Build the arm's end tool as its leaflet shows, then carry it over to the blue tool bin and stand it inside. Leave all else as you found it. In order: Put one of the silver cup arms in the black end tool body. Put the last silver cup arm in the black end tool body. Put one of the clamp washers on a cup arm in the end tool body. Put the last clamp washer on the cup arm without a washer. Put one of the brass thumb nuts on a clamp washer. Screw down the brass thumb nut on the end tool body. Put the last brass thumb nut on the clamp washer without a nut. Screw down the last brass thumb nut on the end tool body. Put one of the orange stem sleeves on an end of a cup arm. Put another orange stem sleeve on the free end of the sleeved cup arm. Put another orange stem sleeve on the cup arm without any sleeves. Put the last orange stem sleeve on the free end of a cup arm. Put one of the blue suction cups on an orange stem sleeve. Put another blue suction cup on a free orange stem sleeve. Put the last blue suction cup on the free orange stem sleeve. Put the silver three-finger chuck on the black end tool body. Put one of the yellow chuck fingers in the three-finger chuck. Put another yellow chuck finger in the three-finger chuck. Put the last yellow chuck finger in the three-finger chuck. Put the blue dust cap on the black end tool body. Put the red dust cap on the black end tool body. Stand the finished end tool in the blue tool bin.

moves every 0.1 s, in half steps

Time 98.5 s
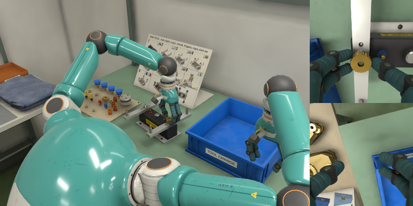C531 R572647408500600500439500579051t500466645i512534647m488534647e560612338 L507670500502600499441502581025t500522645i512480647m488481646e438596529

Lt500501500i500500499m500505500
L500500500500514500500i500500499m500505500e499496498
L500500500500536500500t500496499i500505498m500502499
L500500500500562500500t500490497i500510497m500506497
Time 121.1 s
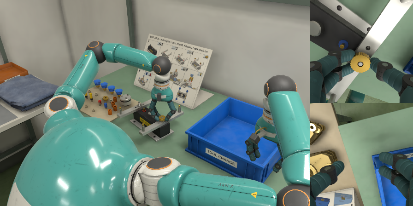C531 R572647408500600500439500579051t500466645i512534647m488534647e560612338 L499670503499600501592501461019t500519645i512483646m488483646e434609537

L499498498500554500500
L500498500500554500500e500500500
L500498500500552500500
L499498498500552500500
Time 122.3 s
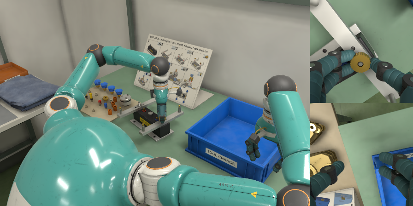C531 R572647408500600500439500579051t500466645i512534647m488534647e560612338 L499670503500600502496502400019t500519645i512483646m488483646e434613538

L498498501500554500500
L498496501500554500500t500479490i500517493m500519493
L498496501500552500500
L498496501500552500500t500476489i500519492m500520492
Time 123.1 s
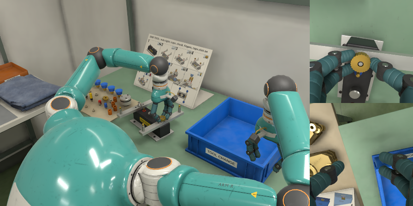C531 R572647408500600500439500579051t500466645i512534647m488534647e560612338 L499670503502600501425502434019t500519645i512483646m488483647e433617539

L500496500500552500500
L500496500500552500500
L500496500500554500500
L500498500500554500500e500502500
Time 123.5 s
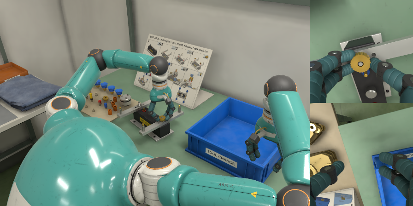C531 R572647408500600500439500579051t500466645i512534647m488534647e560612338 L499670503502600501405502469019t500519645i512483646m488483647e433619540

L500498500500554500500
L500496500500554500500
L500496500500552500500
L500498500500550500500
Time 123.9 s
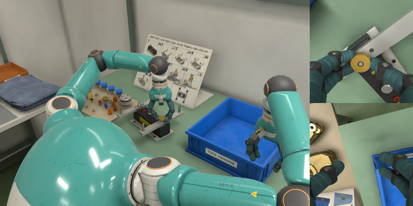C531 R572647408500600500439500579051t500466645i512534647m488534647e560612338 L499670503502600500400502508019t500519645i512483646m488483647e433620540

L500498500500532500500
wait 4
L499496498
L499494498
hold
hold
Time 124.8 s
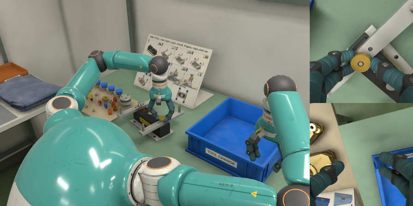C531 R572647408500600500439500579051t500466645i512534647m488534647e560612338 L499670503502600500401502517019t500519645i512483646m488483647e433621540

Lt500487495i500510496m500511496
Lt500499500i500501500m500501500
Lt500501500i500499500m500499500
Lt500502500i500498500m500498500
Lt500503499i500496499m500497499
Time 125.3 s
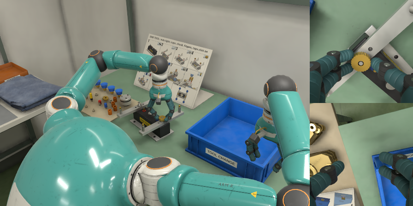C531 R572647408500600500439500579051t500466645i512534647m488534647e560612338 L499670503502600500401502517025t500522645i512481646m488480647e433621540

Lt500506500i500494500m500492499
Li500494500
Lt500502500m500495500
Lm500499500
hold
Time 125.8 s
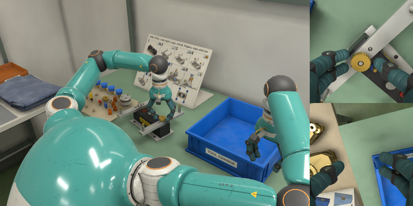C531 R572647408500600500439500579051t500466645i512534647m488534647e560612338 L499670503502600500401502517036t500527645i512475646m488474646e433621540

L500500500500488500500
L502500501500466500500
L502500501500442500500e501486498
L502500499500420500500
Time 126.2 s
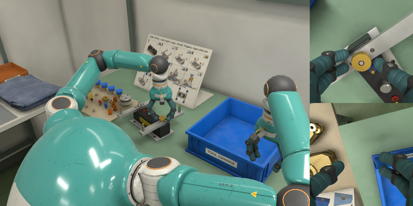C531 R572647408500600500439500579051t500466645i512534647m488534647e560612338 L499670503502600500400502493035t500527645i512474646m488474646e434620540

L499498498500406500500
L499500498500402500500
L499500498500402500500e501484496
L499500498500402500500
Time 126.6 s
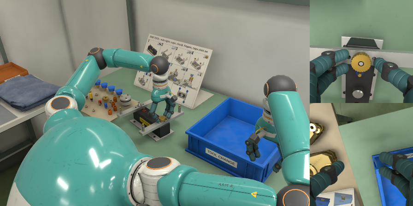C531 R572647408500600500439500579051t500466645i512534647m488534647e560612338 L499670503501600501430502429035t500527645i512474646m488474646e434617539

L499500498500402500500
L502502499500402500500e499484496
L502500499499402498500
L500498500499402498500
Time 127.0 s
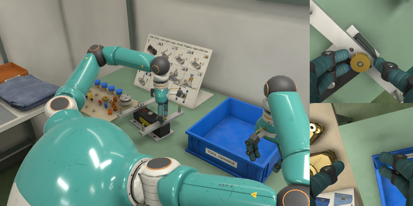C531 R572647408500600500439500579051t500466645i512534647m488534647e560612338 L499670503500600502496502400035t500527645i512474646m488474646e434614538

L500498500500402500500
L502500501500404500500e501486496
L502500501500414500500
L500498500500430500500
